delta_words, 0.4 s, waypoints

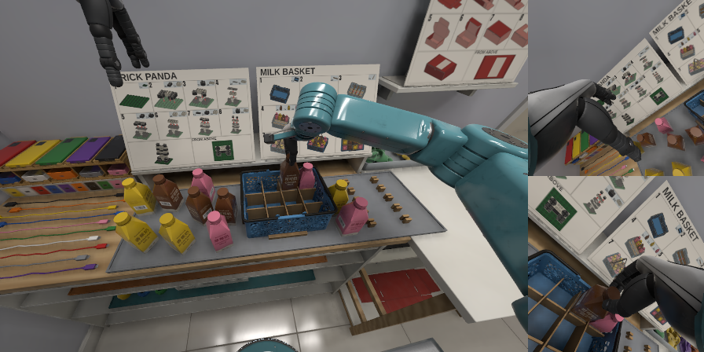R 81 324 420, 7 100 4, -8 -4 100, 22, tips 16 26 125, 20 64 125, 5 63 125. L -226 74 339, 0 100 0, 18 0 -98, 96, tips 15 12 123, 21 -106 124, 4 -106 125. Camera 515, 0 69 72, 100 0 0

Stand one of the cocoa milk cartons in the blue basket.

R down 22 tipaway 0 close 15t502529490i499483494m500485493 L right 0
